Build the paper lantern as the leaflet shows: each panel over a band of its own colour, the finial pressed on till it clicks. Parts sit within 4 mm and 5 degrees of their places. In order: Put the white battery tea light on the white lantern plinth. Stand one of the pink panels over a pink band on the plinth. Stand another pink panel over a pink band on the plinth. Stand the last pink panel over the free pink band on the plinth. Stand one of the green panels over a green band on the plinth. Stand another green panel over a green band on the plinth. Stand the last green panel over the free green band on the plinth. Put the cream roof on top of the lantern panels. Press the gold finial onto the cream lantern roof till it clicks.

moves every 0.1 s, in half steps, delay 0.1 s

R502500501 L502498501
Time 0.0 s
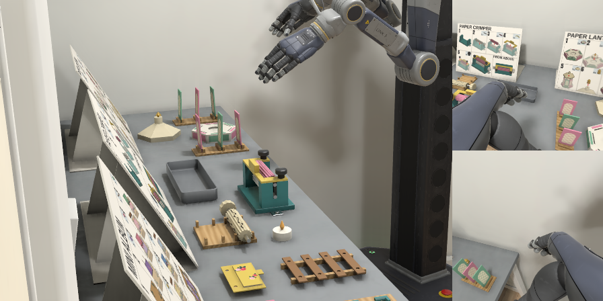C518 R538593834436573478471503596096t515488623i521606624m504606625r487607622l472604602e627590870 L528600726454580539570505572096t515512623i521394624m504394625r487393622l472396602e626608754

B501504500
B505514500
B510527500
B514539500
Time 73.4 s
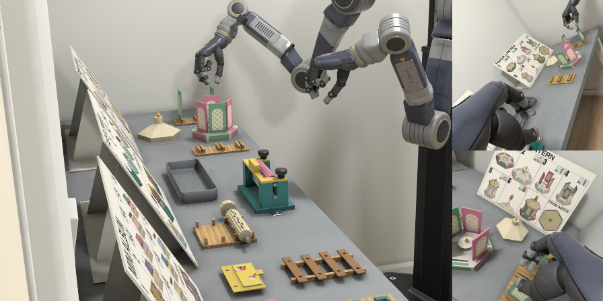C518 R485627823506596471406496467016t515531625i524562626m507562625r490540566l478539559e561626827 L552607681471594517581534451016t515469625i523437626m507438625r490460566l479461559e616631686

R501510515498512495500
hold
hold
hold
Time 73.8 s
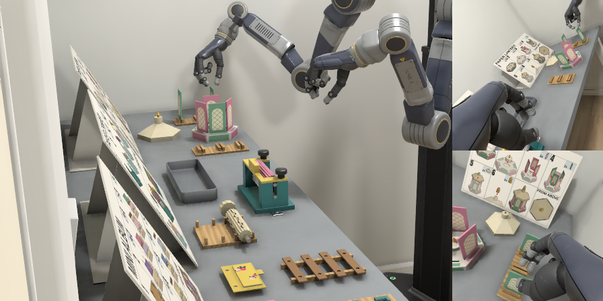C518 R484629826507595469403500477016t515531625i524562626m507562625r490540566l478539559e561627827 L552607681471594517581534451016t515469625i523437626m507438625r490460566l479461559e616631686

hold
hold
R503496497
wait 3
R504514501
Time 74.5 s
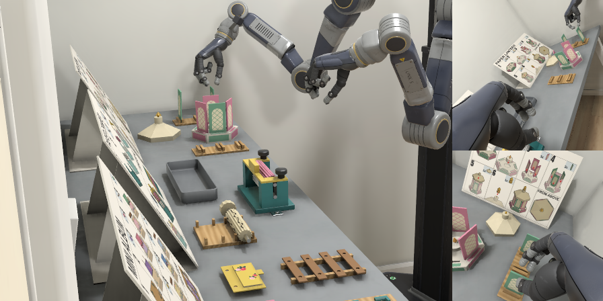C518 R484629826507595469403500476016t515531625i524562626m507562625r490540566l478539559e561627827 L552607681471594517581534451016t515469625i523437626m507438625r490460566l479461559e616631686

R504530501
R504534501
R504530501
R502516501
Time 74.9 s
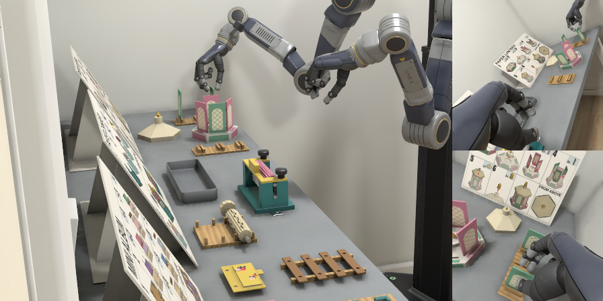C518 R485634826507595469403500476016t515531625i524562626m507562625r490540566l478539559e563628825 L552607681471594517581534451016t515469625i523437626m507438625r490460566l479461559e616631686

hold
hold
Rt500506500i499495500m500496500
Ri499494500m500495500
Rt500506500i500494500m500495500
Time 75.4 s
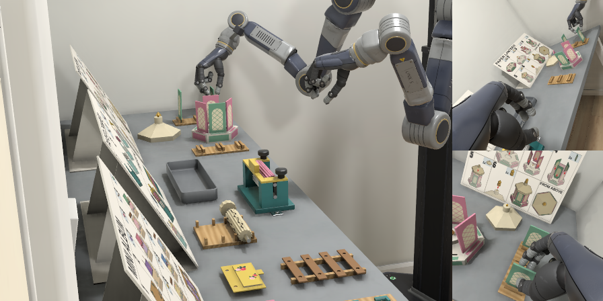C518 R485636826507595469403500476015t515532625i524562626m507561625r490540566l478539559e564629824 L552607681471594517581534451016t515469625i523437626m507438625r490460566l479461559e616631686

Rt500506500i500494500m500495500
Rt500506500i500494500m500495500
Rt500506500i500494500m500494500
Rt500505498i499497498m499499499
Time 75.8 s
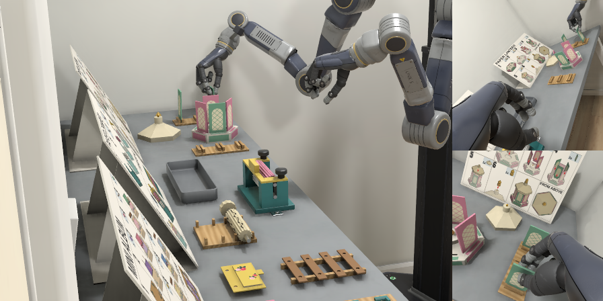C518 R485636826507595469403500476001t515539625i524555626m507555626r490540566l478539559e564629824 L552607681471594517581534451016t515469625i523437626m507438625r490460566l479461559e616631686

Rt500509496i499496498m499498498r500500497l500501498
Rt501510496l501500497
R503494499t501510497i499495498m500496498r500500497l501501497
R502488501i499494498r500500497l501501498
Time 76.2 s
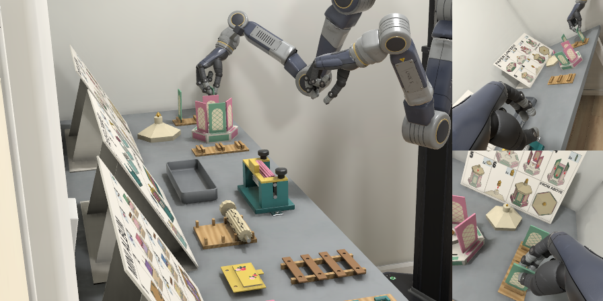C518 R485636826507595469403500476000t515540624i524554626m506554625r490540564l479539558e564629824 L552607681471594517581534451016t515469625i523437626m507438625r490460566l479461559e616631686

R502478501r500500497l500500498
R502472501r500500497l500500498
R502472501
R503478499r500501498l500501498
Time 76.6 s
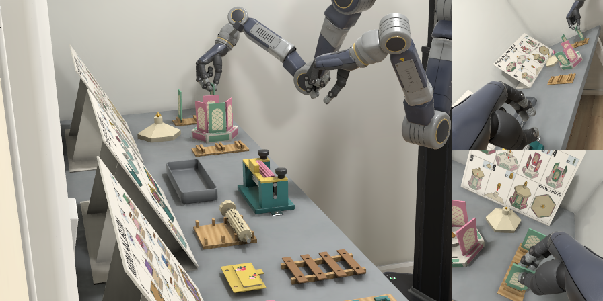C518 R485632827507595469403500477000t515540625i525553626m507554625r490540561l479540555e563628826 L552607681471594517581534451016t515469625i523437626m507438625r490460566l479461559e616631686

R503486499
hold
Rr499501499l500501499
hold
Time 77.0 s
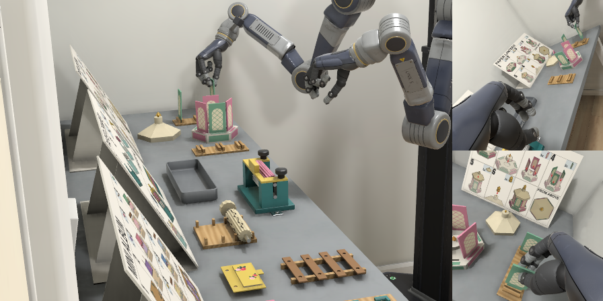C518 R485629827507595469403500476000t515540625i525553626m507554625r490541558l478541553e561627826 L552607681471594517581534451016t515469625i523437626m507438625r490460566l479461559e616631686

R501498496
R497494484500506500500r500501499
R491490465500514500500
R487486447499524502500
R484482433501530503500
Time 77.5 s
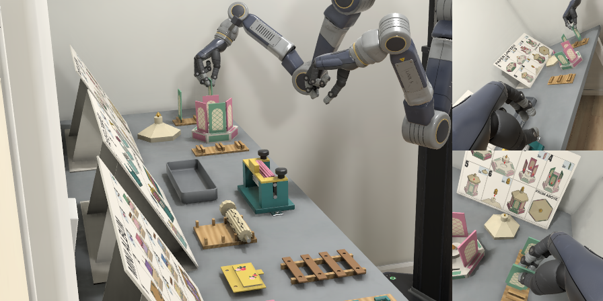C518 R483628821505595468401500484000t515540625i525553626m507554625r490542558l478542552e561628825 L552607681471594517581534451016t515469625i523437626m507438625r490460566l479461559e616631686

R480480425501532503500
R479482422501534503500
R479482422499534502500
R481484423499534502500e486500480
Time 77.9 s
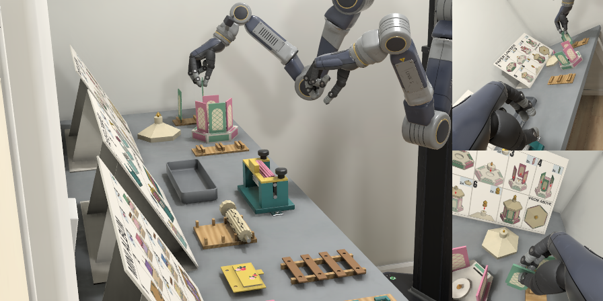C518 R477624805495595469400498509000t515540625i525553626m507554625r490542558l478542552e561630817 L552607681471594517581534451016t515469625i523437626m507438625r490460566l479461559e616631686

R483486424499534502500
R484488426499532502500
R493506442499524502500
R503524463500516500500
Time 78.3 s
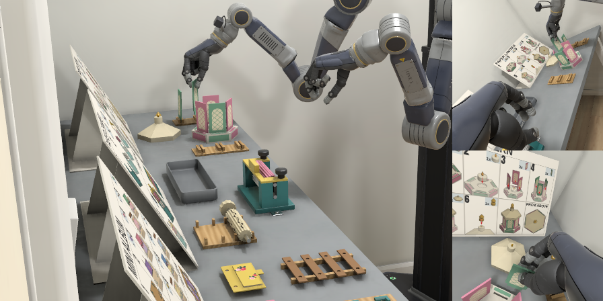C518 R473622788487595471406497533000t515540625i525553626m507554625r490542558l478542552e557630812 L552607681471594517581534452016t515469625i523437626m507438625r490460566l479461559e616631686

R509530480
R512526491
R511516498
R508506501
